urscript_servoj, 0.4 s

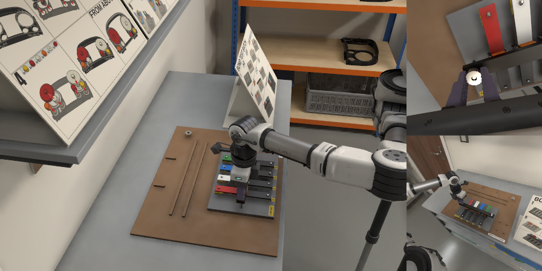R joints -82 102 94 116 81 82 -27, 641 182 85, -1 0 -100, -10 -99 0, 22. Torso joints 654. Base. Camera 573 1006 915, 17 -78 -60, -98 -20 -2
servoj([-1.4341, 1.7725, 1.6343, 2.0202, 1.4112, 1.4320, -0.4654])
rq_move(203)
set_torso([0.654])
set_base([0.000, 0.000, 0.0000])

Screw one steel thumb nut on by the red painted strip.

servoj([-1.4372, 1.7280, 1.6078, 2.0241, 1.4460, 1.4734, 0.5100])
rq_move(226)
set_base([0.000, 0.000, -0.0001])
